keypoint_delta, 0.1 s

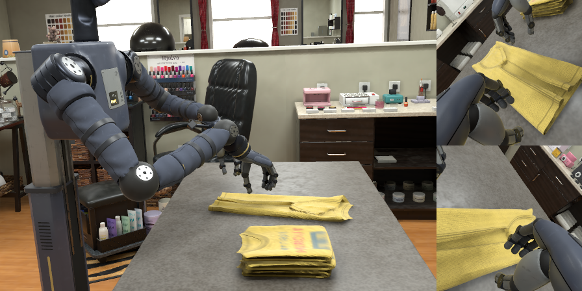R 100 449 1355, 3 100 6, 88 -6 48, 39, tips 15 20 125, 21 74 125, 4 74 125, -12 75 122, -27 76 109. L 23 454 1553, 3 99 -10, -74 9 66, 38, tips 15 -20 124, 21 -74 125, 4 -74 125, -13 -75 122, -27 -76 110. Base. Camera 543, -1 23 97, 100 4 0

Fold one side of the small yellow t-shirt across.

R475501509505500506500500495t500501499i500500500m500500499r500500500l500500500 L497506498496501503503500497t500500500i500500500m500500500r500500500l500500500 B500500500
